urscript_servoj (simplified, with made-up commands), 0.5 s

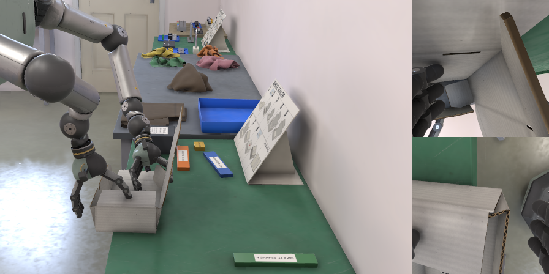R joints 81 26 -118 120 -66 -39 -13, 403 -105 71, 28 1 -96, -93 -25 -27, 122, tips 0 -76 141, 23 63 146, 0 63 146, -23 63 146. L joints 59 52 -116 96 12 7 -47, 505 104 46, 40 -77 -51, 92 34 21, 81, tips 0 51 145, 23 -48 147, 0 -48 147, -23 -48 147. Torso joints 796. Base. Camera 831 -1365 758, -11 93 -35, 99 13 4
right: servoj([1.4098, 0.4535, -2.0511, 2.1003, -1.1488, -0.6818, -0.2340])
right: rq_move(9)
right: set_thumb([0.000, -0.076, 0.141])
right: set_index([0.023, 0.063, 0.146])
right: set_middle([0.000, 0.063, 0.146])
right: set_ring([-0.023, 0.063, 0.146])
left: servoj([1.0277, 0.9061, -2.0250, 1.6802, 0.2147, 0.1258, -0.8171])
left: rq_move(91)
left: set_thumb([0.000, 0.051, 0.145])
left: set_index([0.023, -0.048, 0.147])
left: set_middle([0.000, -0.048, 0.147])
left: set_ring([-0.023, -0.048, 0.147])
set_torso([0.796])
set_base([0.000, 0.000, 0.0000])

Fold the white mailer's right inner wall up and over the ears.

right: servoj([1.4023, 0.4441, -2.0508, 2.0720, -1.1475, -0.6252, -0.2672])
right: rq_move(49)
right: set_thumb([0.000, -0.036, 0.147])
right: set_middle([0.000, 0.063, 0.147])
right: set_ring([-0.023, 0.063, 0.147])
left: servoj([1.0103, 0.8905, -2.0244, 1.6547, 0.2265, 0.1261, -0.8255])
left: rq_move(94)
left: set_thumb([0.000, 0.049, 0.145])
left: set_index([0.023, -0.047, 0.147])
set_torso([0.795])
set_base([0.000, 0.000, -0.0006])
